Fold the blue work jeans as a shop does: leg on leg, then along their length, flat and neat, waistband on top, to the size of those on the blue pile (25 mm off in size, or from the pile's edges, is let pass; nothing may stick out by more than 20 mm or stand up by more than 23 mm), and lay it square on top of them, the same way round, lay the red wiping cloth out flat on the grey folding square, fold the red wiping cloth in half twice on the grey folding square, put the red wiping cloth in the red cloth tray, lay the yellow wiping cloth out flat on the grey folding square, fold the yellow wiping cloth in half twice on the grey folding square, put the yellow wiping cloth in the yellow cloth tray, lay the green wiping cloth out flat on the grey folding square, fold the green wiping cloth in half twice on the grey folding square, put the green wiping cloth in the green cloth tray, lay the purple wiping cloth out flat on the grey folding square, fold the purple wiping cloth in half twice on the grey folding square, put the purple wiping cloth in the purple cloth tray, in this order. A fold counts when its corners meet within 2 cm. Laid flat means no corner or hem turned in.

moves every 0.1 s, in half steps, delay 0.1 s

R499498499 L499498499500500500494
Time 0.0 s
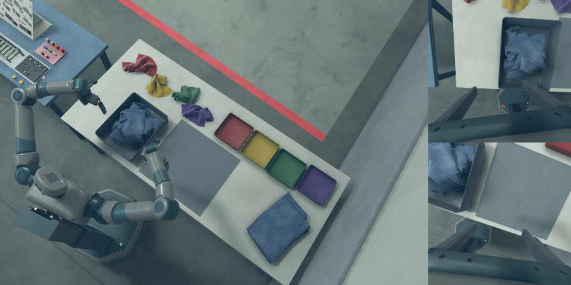C570 R435978387500600500591500458128e459890308 L337966472500600500591500458128e254918463

L501502499500498500500
L506506497500496500495
L517516496500490500500
L528526496500484500494
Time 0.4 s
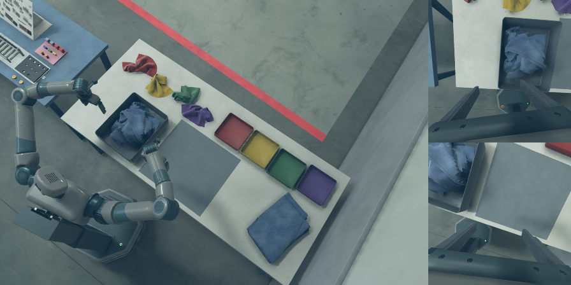C570 R435978387500600500591500458128e459890308 L338967472500600500591500460117e255918463

L541538497500476500500
L552546496500468500494
L561554496501462499500
L568562494501458499494
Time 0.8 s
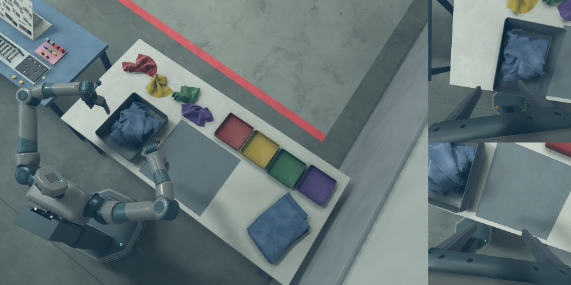C570 R435978387500600500591500458128e459890308 L344973472499600500596501472105e260919464

L573570491501454499500
L580574492501452499494
L585576490500450500500e584528503
L586576492500450500495
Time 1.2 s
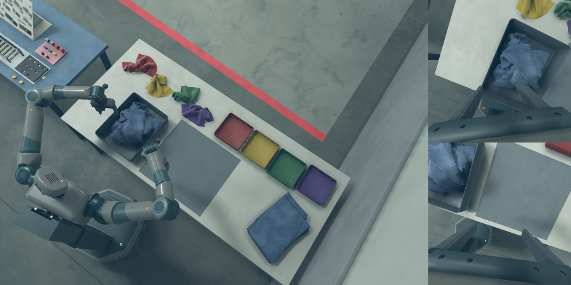C570 R435978387500600500591500458128e459890308 L356984471499600500600501496093e270923465

L585574493501450499500
L582574493501450499494
L576570494501454499500
L573566494501456499494
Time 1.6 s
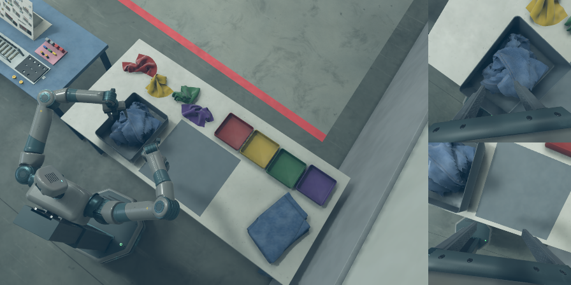C570 R435979387500600500591500458128e460889308 L370996470499600500597501523082e283928465

L564558496501462499500
L555550496501466499494e559526489
L542540498501474499500
L531528499501482499500
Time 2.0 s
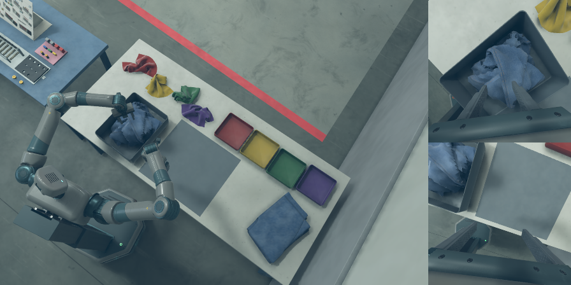C570 R435978387500600500591500458128e460889308 L380999469499600499590501543070e294933464

L518518498500488497500
hold
L501502499
hold
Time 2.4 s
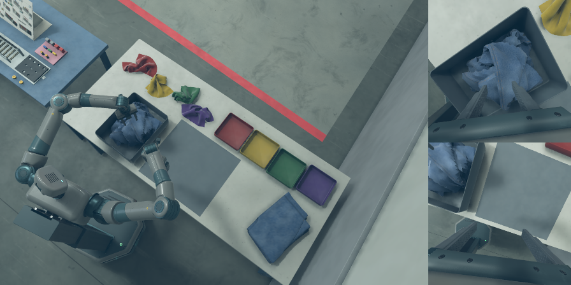C570 R435978387500600500591500458128e460889308 L383999469500600499587501549070e298935463

hold
hold
hold
L496496499
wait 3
L497498497
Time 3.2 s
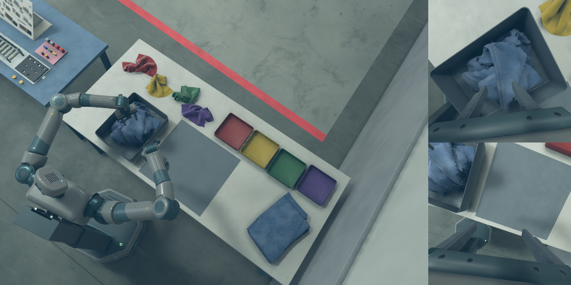C570 R435978387500600500591500458128e460889308 L383999469500600499587500549070e298935463

L496508499
L496522499
L496542499
L497560500
L497572500
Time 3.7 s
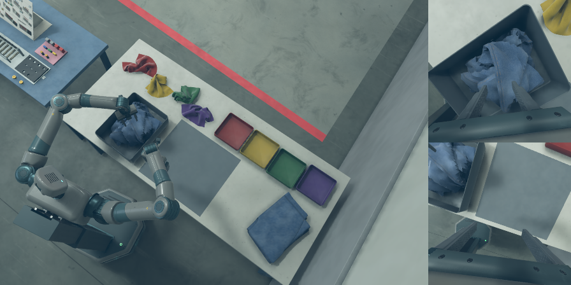C570 R435978387500600500591500458128e460889308 L383999469500600499587500549070e298936463

L499574501
L499564501e511534499
L499550501
L497530500
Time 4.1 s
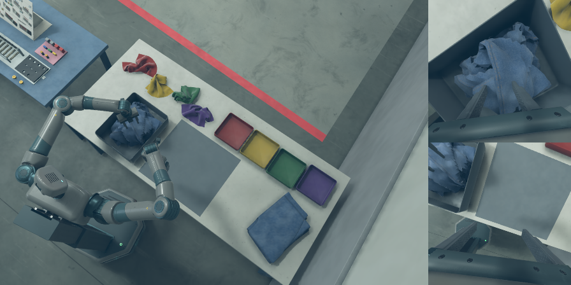C570 R435979387500600500591500458128e460889308 L383999470500600499587501549070e299943464

hold
hold
L497502500500500500490
hold
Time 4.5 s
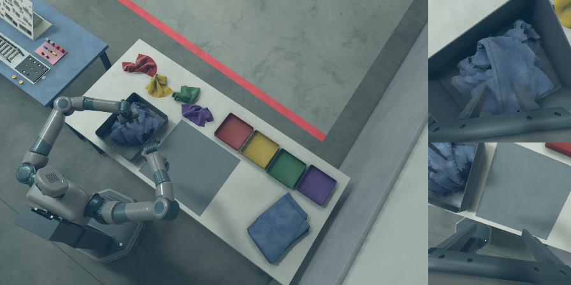C570 R435978387500600500591500458128e459890308 L383999470500600499587500549069e299944464

L499500499500500500497
hold
L497498497500500500490
hold
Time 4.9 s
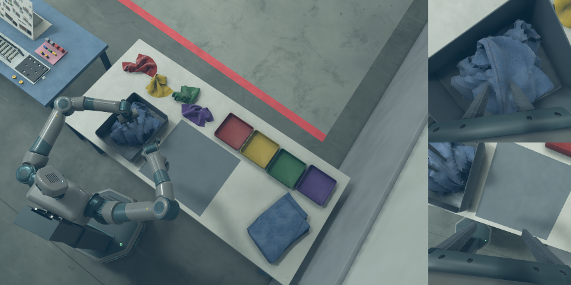C570 R435978387500600500591500458128e459890308 L383999470500600499587501549047e299945464

L497498500500500500490
L497498500500500500490
L497498500500500500497
hold
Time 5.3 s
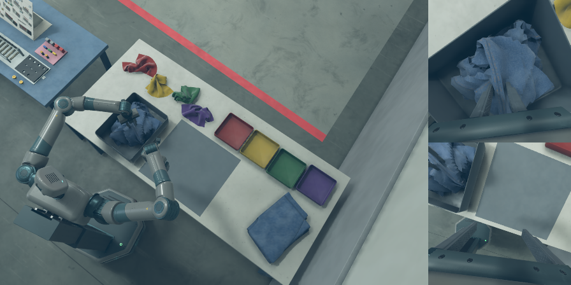C570 R435978387500600500591500458128e459890308 L383999470499600499587501549035e299945464

L497498497501500499490
hold
L499500499500500500497
L497500500500500500500
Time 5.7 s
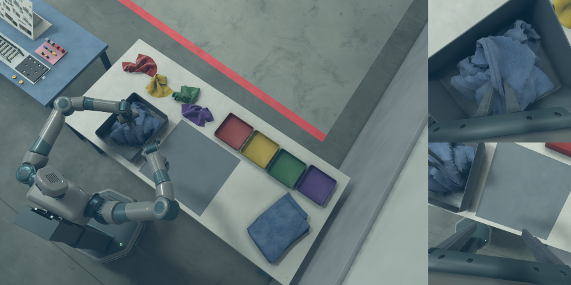C570 R435978387500600500591500458128e459890308 L383999470500600500587500549023e299944464

L497500500500500500490
hold
L496498499500500500493
L499498499500500500493
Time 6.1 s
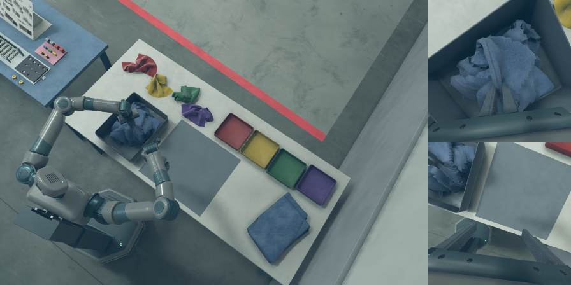C570 R435978387500600500591500458128e459890308 L383999470500600500587500549011e299945464

L499498499500500500495
L499498499500500500495
L496500499500500500495
hold
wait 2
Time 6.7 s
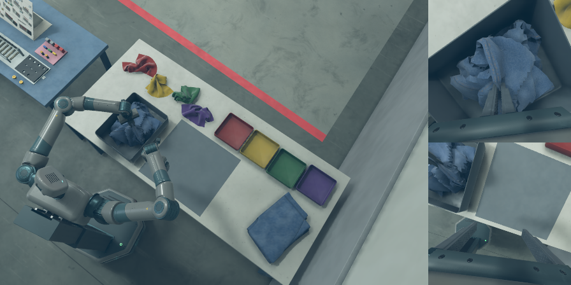C570 R435978387500600500591500458128e459890308 L383999470500600500587501549009e299945464

L499498499
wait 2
L499492499
L497482500
L497464500
L496446499
L496426499
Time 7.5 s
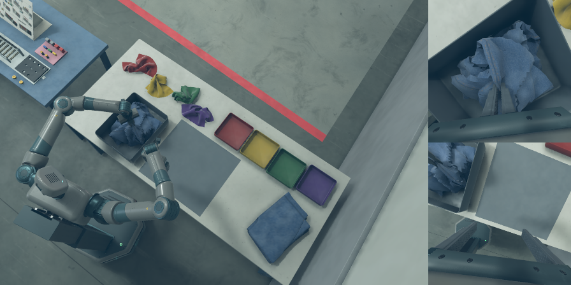C570 R435978387500600500591500458128e459890308 L383999470499600499587501549009e299944464

L496408499
L496390499
L497376500e502434489
L497366500
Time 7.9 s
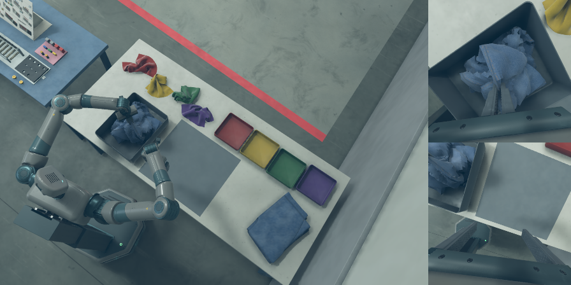C570 R435978387500600500591500458128e459890308 L383999470500600500587500549009e298937463

L500360500
L500354497
L500350497e514424472
L498344496
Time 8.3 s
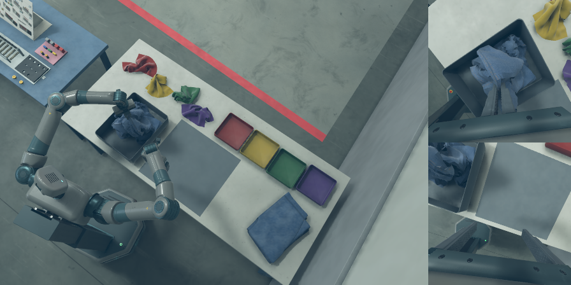C570 R435978387500600500591500458128e459889308 L383991470500600499587501549009e298926461

L498344493
L498344493
L498348496e530428455
L498354496
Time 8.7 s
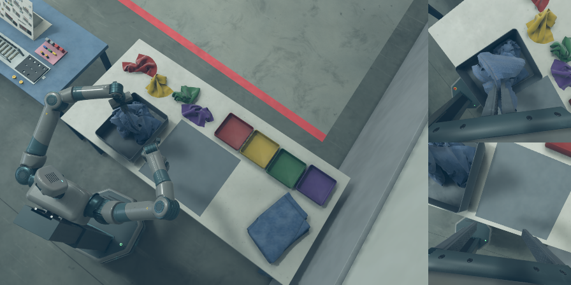C570 R435978387500600500591500458128e460889308 L384968470500600499587501549009e300914456

L497362497
L497372497
L496382499
L494398500
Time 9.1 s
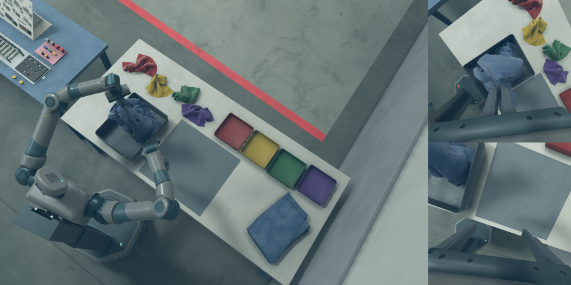C570 R435978387500600500591500458128e459890308 L384946470500600499587501549009e305904449

L494414500
L496434499
L496450499
hold
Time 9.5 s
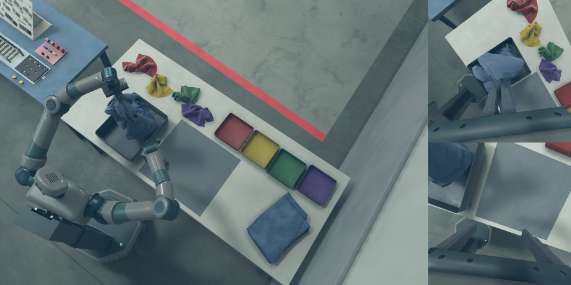C570 R435978387500600500591500458128e459890308 L384932470500600499587501549009e310898443

hold
L494492497
hold
hold
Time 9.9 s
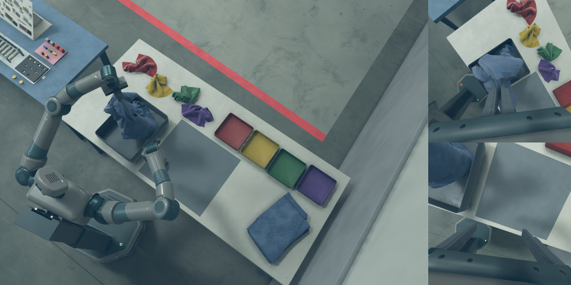C570 R435978387500600500591500458128e459890308 L384929470500600499587501549009e311897441

hold
hold
hold
L494496497
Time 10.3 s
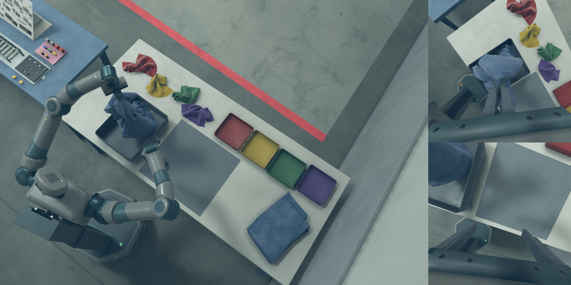C570 R435978387500600500591500458128e459890308 L384929470500600499587501549009e311897441

hold
hold
hold
hold
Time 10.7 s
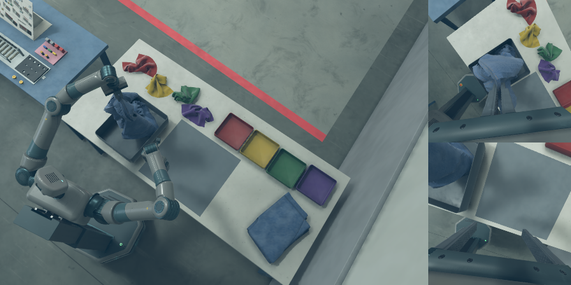C570 R435978387500600500591500458128e459890308 L384929470500600499587501549009e311897441

hold
hold
hold
hold
